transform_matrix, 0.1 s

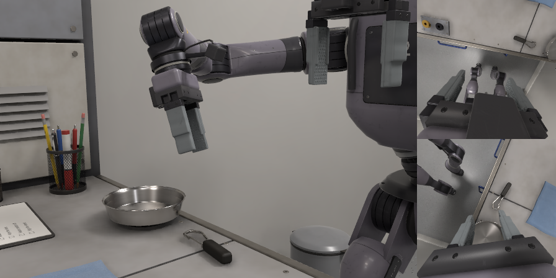R 515 -193 144, -5 34 -94, 83 54 15, 54. L 460 74 261, 0 0 -100, 0 -100 0, 94. Camera 942 401 278, -61 -78 -17, -79 62 -1
right matrix: -0.562 0.826 -0.047 0.515 0.769 0.543 0.339 -0.193 0.305 0.155 -0.940 0.144; gripper: 0.054
left matrix: 1.000 0.000 0.000 0.460 0.000 -1.000 0.000 0.074 0.000 0.000 -1.000 0.261; gripper: 0.094

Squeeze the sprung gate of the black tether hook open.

right matrix: -0.441 0.897 -0.025 0.522 0.823 0.415 0.387 -0.177 0.357 0.150 -0.922 0.133; gripper: 0.043
